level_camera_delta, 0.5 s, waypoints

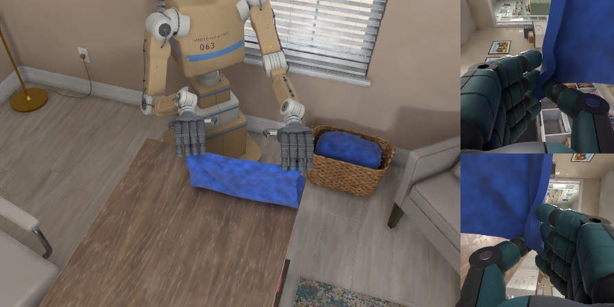R -143 1196 1117, 14 10 -99, 2 -99 -10, 0, tips 0 -13 180, 43 8 183, 14 8 183, -14 8 183, -43 8 183. L 233 1153 1013, -3 9 -100, 0 100 9, 0, tips 0 17 180, 43 -4 183, 14 -4 183, -14 -4 183, -43 -4 183. Camera 2145, 0 73 68, 100 0 0

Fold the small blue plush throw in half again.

R499535498504501501500t500524488i500490496m500490496r500491496l500491496 L503538500500499500500t500477489i500510495m500510495r500510495l500510495
